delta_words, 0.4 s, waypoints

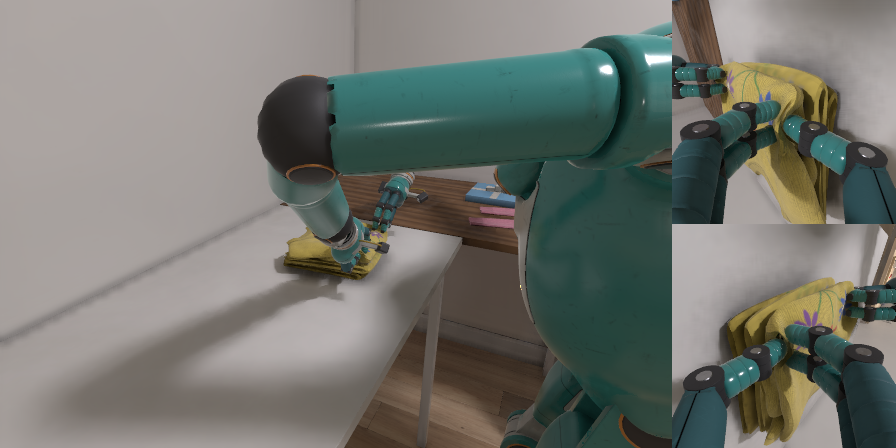R 108 382 932, -41 61 -68, -16 -78 -60, 0, tips 0 -6 143, 12 8 146, -12 7 145. L 44 378 785, 23 61 76, -35 78 -52, 1, tips 0 8 143, 12 -10 145, -12 -10 145. Base. Camera 1229, 0 37 93, 100 1 0

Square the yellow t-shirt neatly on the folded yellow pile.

R right 2 up 2 away 7 tipaway 0t500516491i500484493m500486494 L left 1 down 3 near 2 close 1t500483491i500515493m500515494 B500500500
